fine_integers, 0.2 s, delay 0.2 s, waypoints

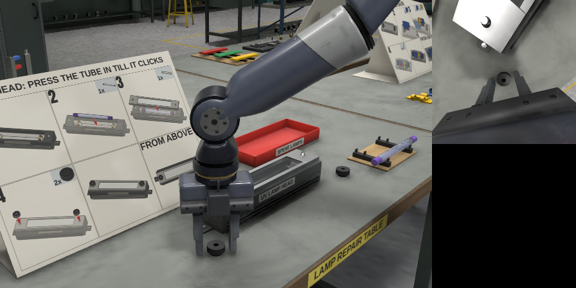R 597 16 866, 0 0 -100, -98 -18 0, 43. Base. Camera 548 700 1316, 7 -93 -37, -100 -7 0
59714,1560,86555,-24120,20126,17,4268,0,0,0

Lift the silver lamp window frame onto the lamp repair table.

59726,1527,87270,-24114,20176,45,4441,38,38,0
